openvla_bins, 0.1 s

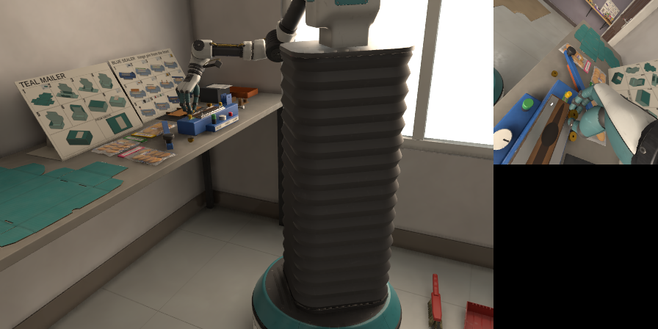R -220 -222 1639, 5 92 39, -54 35 -77, 13, tips 14 33 123, 24 61 124, 6 62 124, -10 42 56, -22 42 51. Base. Camera 1277, -5 -92 -38

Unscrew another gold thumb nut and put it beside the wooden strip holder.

128 128 128 126 95 115 0 127 119 132 128 132 129 128 132 130 127 127 128 128 128 128 128 128 128
